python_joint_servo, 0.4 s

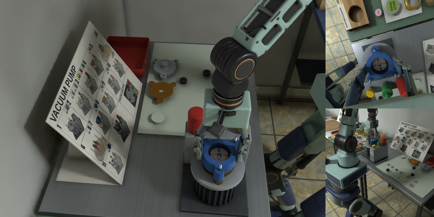R joints -1 19 20 114 -6 47 -55, 437 143 171, 1 4 -100, 98 -19 0, 82. Torso joints 351. Base. Camera 602 641 873, -4 -68 -73, -100 9 -2
arm.servo_j([-0.011, 0.324, 0.354, 1.994, -0.105, 0.825, -0.962])
arm.gripper.move(0.082)
torso.move(0.351)
base.move(0.000, 0.000, 0.000)

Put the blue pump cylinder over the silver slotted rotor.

arm.servo_j([-0.015, 0.331, 0.353, 2.003, -0.110, 0.805, -0.956])
arm.gripper.move(0.072)
